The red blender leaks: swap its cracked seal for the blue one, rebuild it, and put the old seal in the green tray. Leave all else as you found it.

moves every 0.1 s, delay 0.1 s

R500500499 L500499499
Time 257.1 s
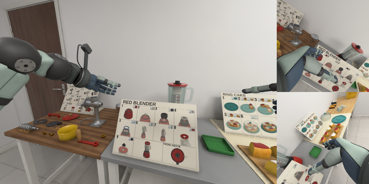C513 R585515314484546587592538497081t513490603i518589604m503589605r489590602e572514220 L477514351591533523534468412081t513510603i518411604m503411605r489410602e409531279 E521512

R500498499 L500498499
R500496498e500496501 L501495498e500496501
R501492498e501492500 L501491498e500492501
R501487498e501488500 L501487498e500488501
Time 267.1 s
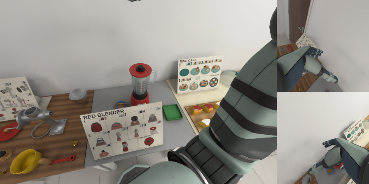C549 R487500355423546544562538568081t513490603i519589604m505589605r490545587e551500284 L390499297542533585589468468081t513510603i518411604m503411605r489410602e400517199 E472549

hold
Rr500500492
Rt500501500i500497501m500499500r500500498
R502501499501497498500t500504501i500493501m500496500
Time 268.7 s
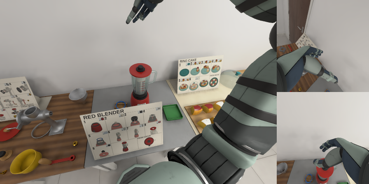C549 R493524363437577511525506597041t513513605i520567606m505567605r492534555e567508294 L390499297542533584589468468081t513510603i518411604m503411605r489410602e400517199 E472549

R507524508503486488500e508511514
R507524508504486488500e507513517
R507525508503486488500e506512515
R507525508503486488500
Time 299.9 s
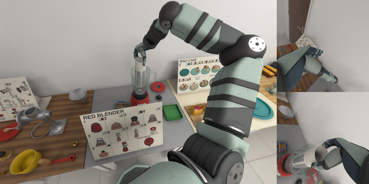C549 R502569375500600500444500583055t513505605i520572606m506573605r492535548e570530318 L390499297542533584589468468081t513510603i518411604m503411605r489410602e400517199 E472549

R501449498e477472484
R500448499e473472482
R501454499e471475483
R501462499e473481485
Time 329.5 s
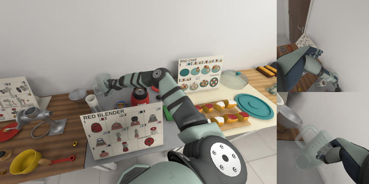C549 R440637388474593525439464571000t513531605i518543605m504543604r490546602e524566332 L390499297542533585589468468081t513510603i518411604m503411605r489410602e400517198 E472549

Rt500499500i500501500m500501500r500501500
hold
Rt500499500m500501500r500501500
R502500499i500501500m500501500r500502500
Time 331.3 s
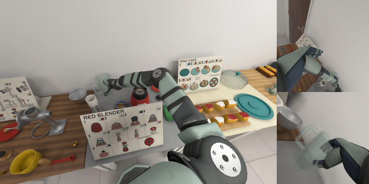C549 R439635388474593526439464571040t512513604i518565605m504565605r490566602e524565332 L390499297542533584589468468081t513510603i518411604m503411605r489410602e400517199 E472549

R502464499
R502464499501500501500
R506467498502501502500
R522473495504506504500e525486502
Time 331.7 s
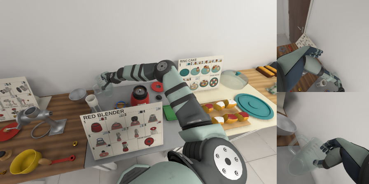C549 R440619389473592527440462570040t512513604i518565605m504565605r490566602e528554332 L390499297542533585589468468081t513510603i518411604m503411605r489410602e400517199 E472549

R539480490506510506500
R551487488505512505500
R556493487502512502500
R556497487498511499500
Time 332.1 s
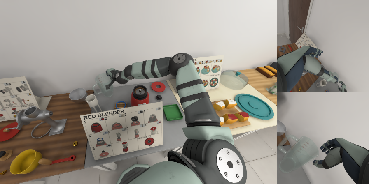C549 R456612385472588537453454575040t512513604i518565605m504565605r490566602e546548332 L390499297542533584589468468081t513510603i518411604m503411605r489410602e400517199 E472549

R555499487495510497500
R555501488492511494500
R554504489489511493500e528496493
R550505490486510493500
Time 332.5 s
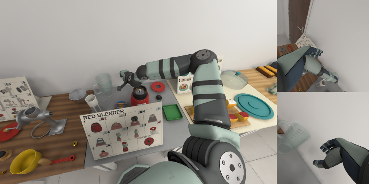C549 R477612380480592535462460584040t512513604i518565605m504565605r490566602e557545330 L390499297542533584589468468081t513510603i518411604m503411605r489410602e400517199 E472549

R546507492484509492500
R538509494483508492500
R529510495483507493500
R519510497486506494500
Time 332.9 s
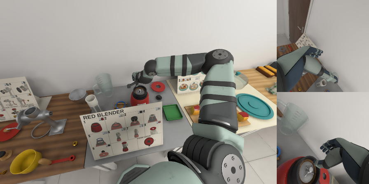C549 R498616376495599513472486595040t512513604i518565605m504565605r490566602e566544327 L390499297542533585589468468081t513510603i518411604m503411605r489410602e399517199 E472549

R510509499490504496500
R504505499494502498500
hold
hold
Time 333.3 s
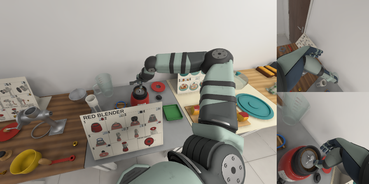C549 R502619375500600500476500597040t512513604i518565605m504565605r490566602e565544327 L390500297542533584589468468081t513510603i518411604m503411605r489410602e400517199 E472549

hold
hold
R501500500
hold
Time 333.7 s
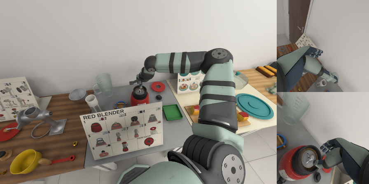C549 R502618375500600500476500597040t512513604i518565605m504565605r490566602e565543327 L390499297542533585589468468081t513510603i518411604m503411605r489410602e400517199 E472549

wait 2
R501500499
Rt500498500i500504501m500502500r500499500
Rt500491501i501511502m500508501r500489496
Rt500482500i501516501m501516501r501475482
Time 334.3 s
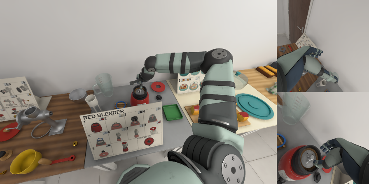C549 R502619375500600500476500597046t512510605i518570606m503568606r490563601e565544327 L390499297542533584589468468081t513510603i518411604m503411605r489410602e400517199 E472549

R501499499t500480499i502518498m502520500r502470463
Rt500485498i501513498m502516499r502481461
Ri501507498m501509499r501493476
hold
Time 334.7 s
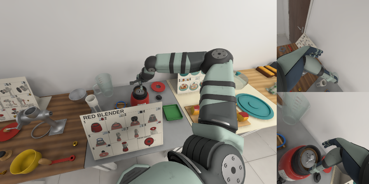C549 R502619375500600500476500597081t512490604i520589604m505588606r492534560e565544327 L390499297542533584589468468081t513510603i518411604m503411605r489410602e400517199 E472549

Rr500500496
Rt500501500i500499500m500499499
R501503499t500505501i500496500m500495500
R501507499t500508501i500493500m500492500
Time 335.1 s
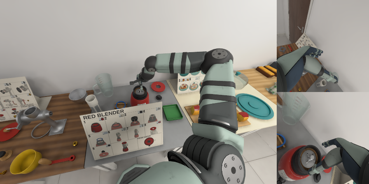C549 R502619375500600500476500597081t512492604i519583606m505587605r492534556e565544327 L390499297542533585589468468081t513510603i518411604m503411605r489410602e400517199 E472549

R501509499t500510501i500493499m500490500
R502509500t500510500m500489500
R502509500t500511500i501495499m500489500
R501509499t500511500i501493500m500489500
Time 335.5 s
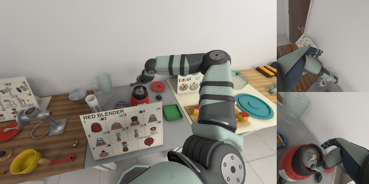C549 R502623375500600500476500597058t512504604i520575605m505574605r492534556e565546328 L390499297542533584589468468081t513510603i518411604m503411605r489410602e400517199 E472549

R501511499t500511500i500490500m500489500
R501514499t500511500i500489500m500489500
R501515499t500505500i500493500m500495500
R501514499t500503500i500495500m500496500
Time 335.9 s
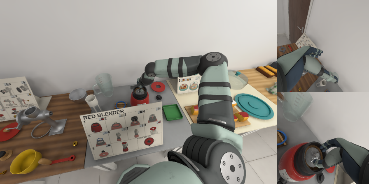C549 R502629375500600500476500597034t512516605i520563605m505562605r492534556e564548329 L390499297542533584589468468081t513510603i518411604m503411605r489410602e400517199 E472549

R501509499t501500500i500499500m500499500
R501503499500500500500t501509498i499495499m500495499r500500499
Rt500501500i500498500m500499500
Rt500503500i500498500m500498500
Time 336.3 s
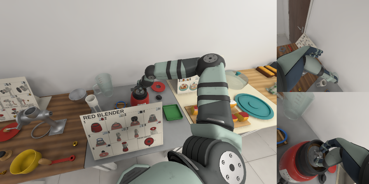C549 R503632375500600500476500597025t513521604i519559605m505559605r492534555e564549329 L390499297542533584589468468081t513510603i518411604m503411605r489410602e400517199 E472549

R500499499t499498501
Rt500503500i500496500m500496500
Rt500504500i500495500m500495500
Rt500505500i500495500
Rt500505500i500495500m500495500
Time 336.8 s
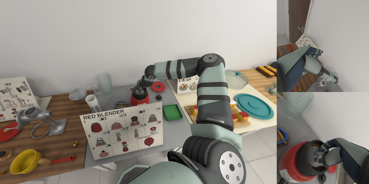C549 R503632375500600500476500597021t513522604i520555605m505555605r492534555e564549329 L390499297542533585589468468081t513510603i518411604m503411605r489410602e400517199 E472549

Rt500505500i500495500m500495500
Rt500505500i500495500m500495500
Rt500506500i500495500m500495500
Rt500507500i500500499m500501500
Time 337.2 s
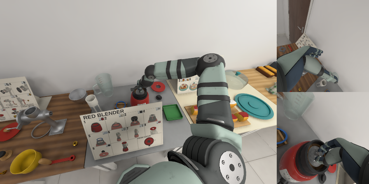C549 R503631375500600500476500597014t513524605i520551606m505550606r492534555e564549329 L390499297542533585589468468081t513510603i518411604m503411605r489410602e400517199 E472549

Rt500509499i500501499
Rt500510498m500501499
Rt500509499
Rt501509498i499497500m500496499
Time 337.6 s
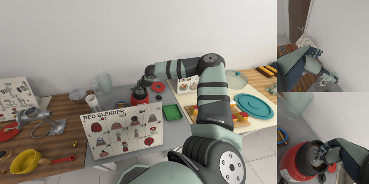C549 R502631375500600500476500597012t512528606i520552605m505552606r492534555e564549330 L390499297542533585589468468081t513510603i518411604m503411605r489410602e400517199 E472549

Rt501512496i499495499m500494498r500501498
R501501500t502515494i499493498m500492497r500500497
hold
Rt502515495r500500498
R501500500r500500498
R501495500r500500498
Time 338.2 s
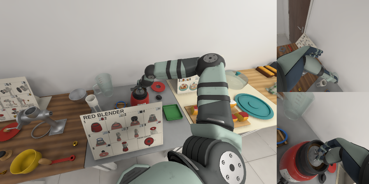C549 R503631375500600499476501597010t512528605i520551605m506551606r492534551e564549329 L390499297542533585589468468081t513510603i518411604m503411605r489410602e400517199 E472549

R501489500
R500482499m499493497r500500498
R500478499e502493497
R501478499e502494497
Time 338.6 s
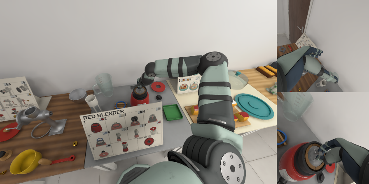C549 R503625375500600500476500597009t513529605i520551605m505551606r492534549e565546328 L390499297542533584589468468081t513510603i518411604m503411605r489410602e400517199 E472549

R501481499r500501498e501495498
R500489499e499496499
R501495499
hold
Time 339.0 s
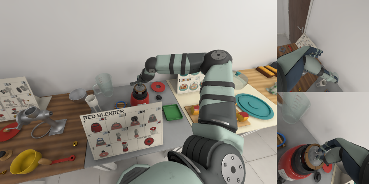C549 R503620375500600500476500597009t513529605i520551605m505551606r492535547e566545327 L390499297542533584589468468081t513510603i518411604m503411605r489410602e400517199 E472549

Rt501514496i498494498r500501499
hold
hold
R511498502500504500500
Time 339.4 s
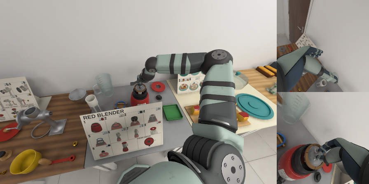C549 R503620375500600500476500597009t513529605i520551605m505551606r492536547e566545327 L390499297542533584589468468081t513510603i518411604m503411605r489410602e400517199 E472549

R523498505500508500500
R536498508500510500500
R546498510500511500500
R550501511500512500500
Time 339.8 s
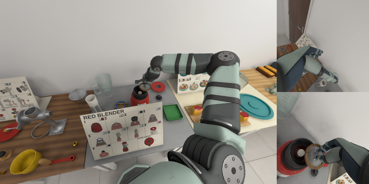C549 R517620379500600499490501599009t513529605i520551605m505551606r492536546e574546324 L390499297542533584589468468081t513510603i518411604m503411605r489410602e400517199 E472549

R551504512500512500500
R550507512500511500500e526515490
R548509512501510500500e524517490
R547515511501510499500
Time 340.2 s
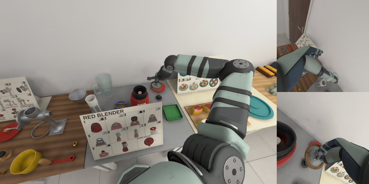C549 R535622384500600499505501600009t513529605i520551605m505551606r492536546e582550321 L390499297542533584589468468081t513510603i518411604m503411605r489410602e399517199 E472549

R546519510500510499500t500514495
R543524509500510500500
R539529509500509500500
R534535508501508500500
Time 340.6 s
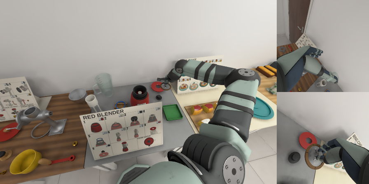C549 R556634389500600499521501598009t512529605i520551605m505551606r492536546e591558317 L390499297542533584589468468081t513510603i518411604m503411605r489410602e399517199 E472549

R528540506501508500500
R520545503500507500500
R512546502500505500500
R506542501
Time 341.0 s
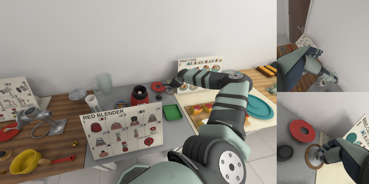C549 R565650391500600499530501595009t512529605i520551605m505551606r492536546e589562318 L390499297542533584589468468081t513510603i518411604m503411605r489410602e399517199 E472549

R503536500501501500500
R500525499
R500515498
R500505498
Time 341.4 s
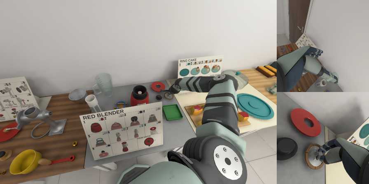C549 R566664392500600500531500595009t512529605i520551605m505551606r492536546e584568323 L390499297542534584589468468081t513510603i518411604m503411605r489410602e399517199 E472549

Rt502515495
hold
hold
R500503498t501507498i500497499m500496499
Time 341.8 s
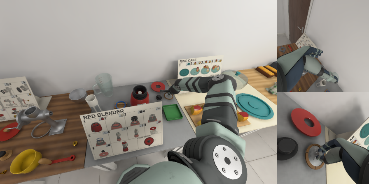C549 R566665392500600500531500595010t512529605i520552606m505552606r492536546e583568324 L390499297542533585589468468081t513510603i518411604m503411605r489410602e399517199 E472549

Rt500501500i500500501m500500501
Rt500499500i500501500m500501500
Rt500499500
Rt500499500i500501499m500501499
Rt500498500i500501500
Rt501494500i500505500m500505500
Rt501489499i500508500m500509499r500499504
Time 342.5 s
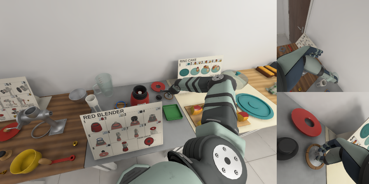C549 R566665392500600500531500595015t512527605i520554605m505555606r492536546e583568324 L390499297542533585589468468081t513510603i518411604m503411605r489410602e400517199 E472549

Rt501485499i500510500m500511499
Rt501483499i500511500m500510500r500499504
Rt501486499i500511500m500509500r500499505
Rt500491500i500511500m500510500
